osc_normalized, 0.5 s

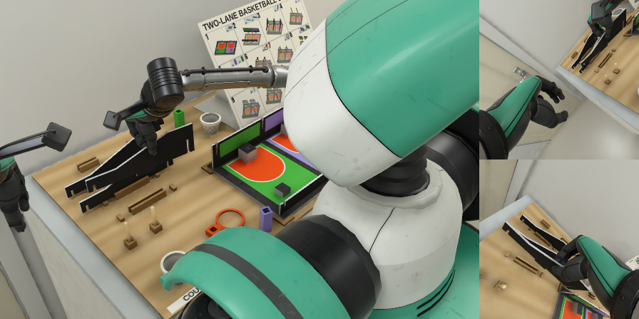R 549 -10 157, 0 -14 -99, 100 0 0, 1, tips 15 39 125, 20 56 125, 5 54 125, -10 40 66, -22 39 60. L 444 280 243, 1 0 -100, -94 34 -1, 24, tips 15 -27 124, 24 -67 125, 6 -66 125, -10 -40 66, -22 -40 59. Base. Camera -110 368 707, 57 -54 -62, -69 -72 0

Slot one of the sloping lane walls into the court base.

[-0.017, -0.053, 0.028, 0.000, 0.001, 0.041, 1.00, 0.000, 0.000, 0.000, 0.000, 0.000, 0.000, 0.000, 0.000, 0.000, 0.000, 0.000, 0.000, 0.000, 0.000, 0.000, 0.000, 0.000, 0.000, 0.000, 0.000, 0.000, 0.49, 0.000, 0.000, 0.000, 0.000, 0.000, 0.000, 0.000, 0.000, 0.000, 0.000, 0.000, 0.000, 0.000, 0.000, 0.000, 0.000, 0.000, 0.000]
